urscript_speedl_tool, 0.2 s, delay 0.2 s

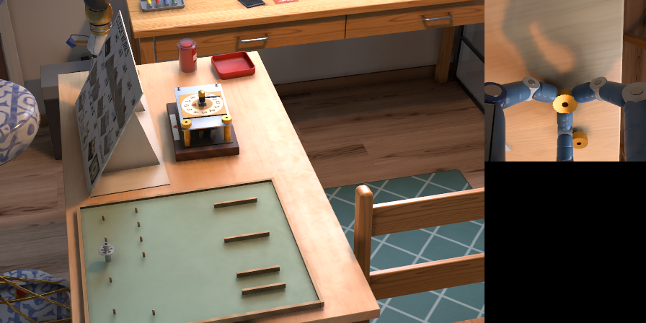R -407 1177 2012, 0 100 -1, 50 0 86, 19, tips 0 -18 131, 15 8 131, -15 8 132. Base. Camera 1183, -1 59 80, 100 2 0

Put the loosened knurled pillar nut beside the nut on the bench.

speedl(in_tool([0.000, 0.000, 0.000, 0.00, 0.00, 0.00]), a=5)
rq_move(248)
set_thumb([0.000, 0.000, 0.000])
set_index([0.000, 0.000, 0.000])
set_middle([0.000, 0.000, 0.000])
set_base([0.000, 0.000, 0.00])
